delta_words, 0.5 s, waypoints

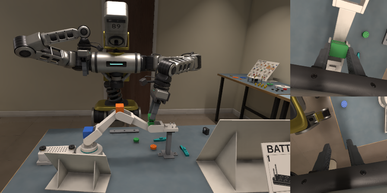R -309 186 1027, 0 100 0, 8 0 -100, 35. L 41 311 777, -25 97 -4, -14 0 99, 35. Base. Camera 513, 1 28 96, 100 -4 0

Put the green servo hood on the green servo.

R right 0 L left 1 down 13 away 1 tipaway 0 close 10 B500500500
